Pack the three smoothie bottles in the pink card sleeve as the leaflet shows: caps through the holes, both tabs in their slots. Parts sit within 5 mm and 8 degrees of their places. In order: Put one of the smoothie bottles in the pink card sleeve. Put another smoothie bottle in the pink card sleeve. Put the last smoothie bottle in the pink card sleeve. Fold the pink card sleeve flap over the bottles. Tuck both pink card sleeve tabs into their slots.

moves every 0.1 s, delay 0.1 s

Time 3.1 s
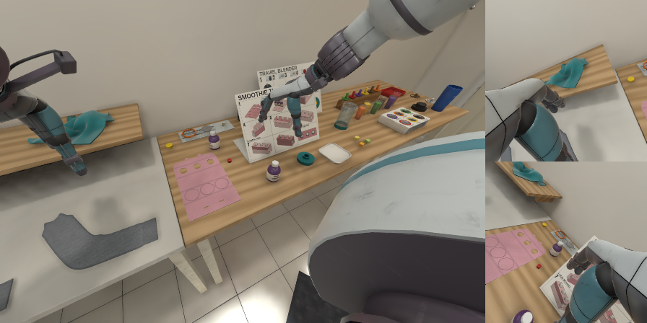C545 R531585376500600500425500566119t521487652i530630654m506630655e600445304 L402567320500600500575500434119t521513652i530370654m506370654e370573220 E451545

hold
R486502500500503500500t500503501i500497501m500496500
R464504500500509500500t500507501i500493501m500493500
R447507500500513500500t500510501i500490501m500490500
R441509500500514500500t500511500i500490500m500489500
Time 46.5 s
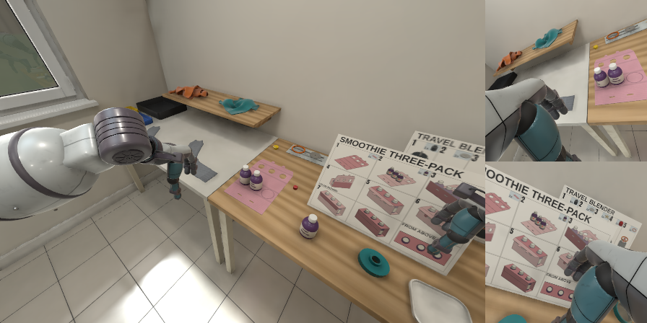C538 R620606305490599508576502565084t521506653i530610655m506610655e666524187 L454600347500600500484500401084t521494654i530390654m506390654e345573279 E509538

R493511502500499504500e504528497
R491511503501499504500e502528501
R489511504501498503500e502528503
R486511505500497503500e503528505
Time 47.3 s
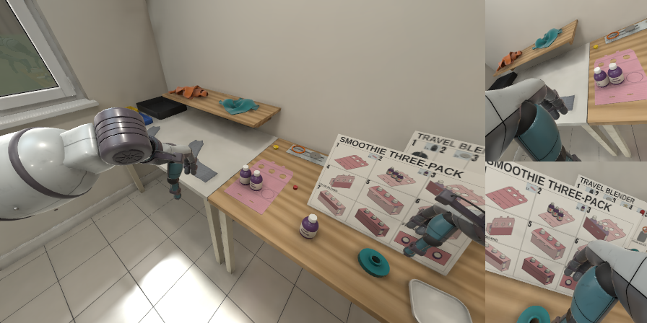C538 R610614308480598507571509570084t521506653i530610655m506610655e668545191 L454600347500600500484500401084t521494654i530390654m506390654e345573279 E509538

R478508511501495503500e500520517
R477506511501495502500e500517518
R475505512500494502500e500517521
R475504512500493501500e499516522
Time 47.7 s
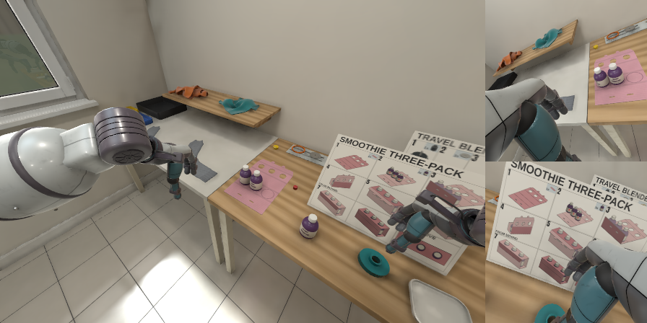C538 R601617313476597507565511575084t521506653i530610655m506610655e668554198 L454600347500600500484500401084t521494654i530390654m506390654e345573279 E509538

R476504512500493501500e499513522
R475503511501493501500e497512523
R475501511501493500500e498510523
R475500511501493500500e497508524
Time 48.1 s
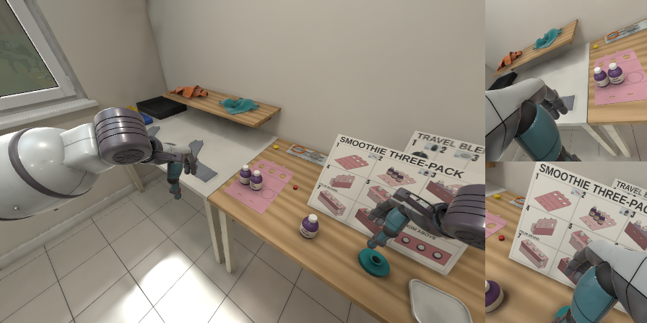C538 R591619317474597505557511581084t521506653i530610655m506610655e667559208 L454600347500600500484500401084t521494654i530390654m506390654e345573279 E509538

R476500511500493499500e498505525
R476500510500493499500e497504525
R477499510500493499500e496501526
R478498509501493498500e496498525
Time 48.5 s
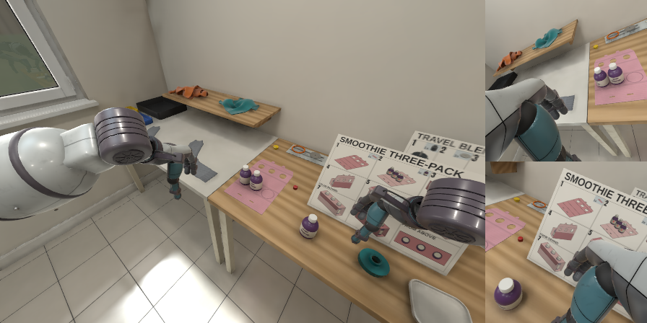C538 R581619322475597502549510586084t521506653i530610655m506610655e666560218 L454600347500600500484500401084t521494654i530390654m506390654e345573279 E509538

R479497508501492498500e496497523
R480497507501493497500e496497523
R481498507500493497500e495496524
R482497507500493497500e495494523
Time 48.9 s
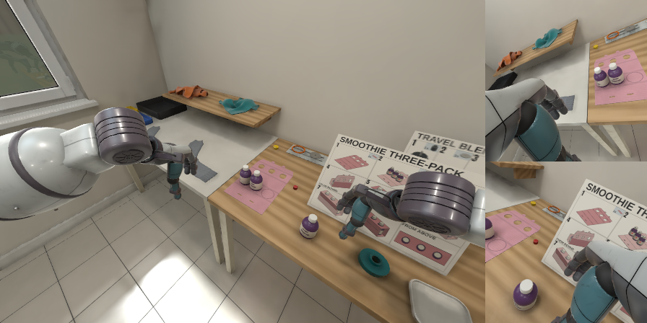C538 R573618325479598501541508591084t521506653i530610655m506610655e664559228 L454600347500600500484500401084t521494654i530390654m506390654e345573279 E509538

R484497507500494497500e495492522
R485497506501494497500e495491520
R486497506501494496500e495491520
R487496505501494496500e495492518
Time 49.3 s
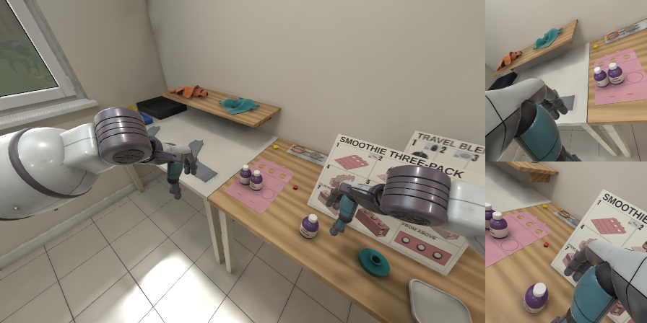C538 R567617328483599500532506594084t521506653i530610655m506610655e662556236 L454600347500600500484500401084t521494654i530390654m506390654e345573279 E509538

R489497505500495496500e496490517
R490497504500496496500e495490517
R491497504501496496500e494490516
R492497503501496497500e496489512
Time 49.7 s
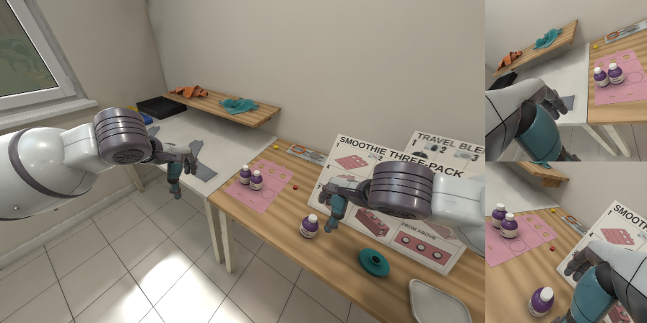C538 R563615329489599499526503596084t521506653i530610655m506610655e660552243 L454600347500600500484500401084t521494654i530390654m506390654e345573279 E509538

R493497503500496497500e496489512
R494498503500496497500e496491511
R495498503500497497500e495492511
R496498503501497497500e497492508
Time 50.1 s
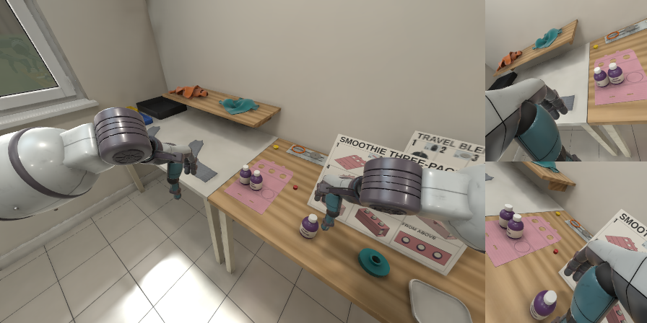C538 R560614331494600500521502598084t521506653i530610655m506610655e658548248 L454600347500600500484500401084t521494654i530390654m506390654e345573279 E509538

R496498502500497497500e497492508
R497498501500498497500e496494508
R497498501500499498500e498494506
R498499501501499498500e499495504
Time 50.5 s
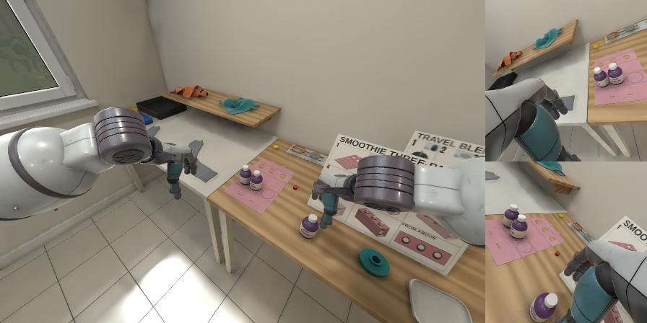C538 R559614332498600500518501598084t521506653i530610655m506610655e657545251 L454600347500600500484500401084t521494654i530390654m506390654e345573279 E509538

R499499501e499495503
R499499501500499499500
hold
hold
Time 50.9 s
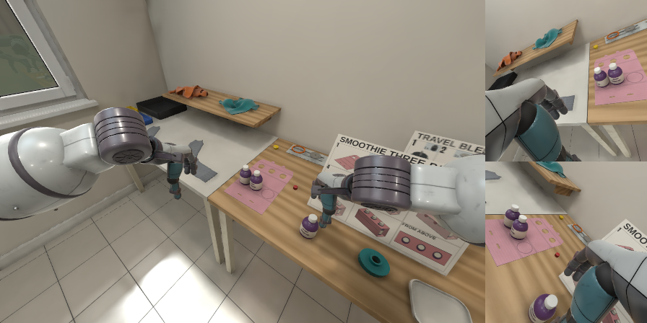C538 R558613332500600500516500599084t521506653i530610655m506610655e657544252 L454600347500600500484500401084t521494654i530390654m506390654e345573279 E509538

hold
R496514500
R493528499500499499500
R492537498e494516511
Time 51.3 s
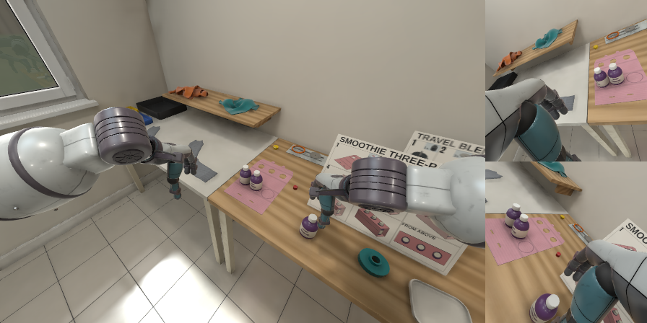C538 R557618332500600500516500599084t521506653i530610655m506610655e656547254 L454600347500600500484500401084t521494654i530390654m506390654e345573279 E509538

R495535499e495514508
R498534500e496516505
R500534500e497517503
R500528501e499512502
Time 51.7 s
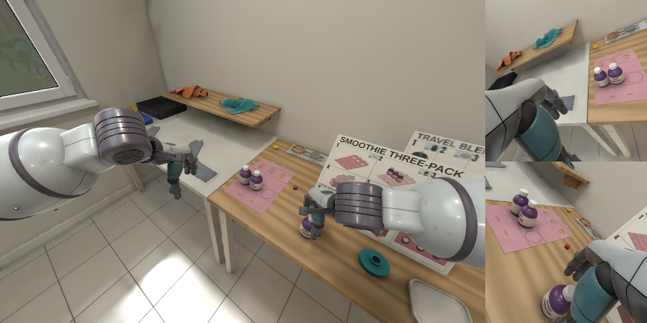C538 R556633332501600500515500599084t521506653i530610655m506610655e654553257 L454600347500600500484500401084t521494654i530390654m506390654e345573279 E509538

R500520500
R500511500
hold
hold
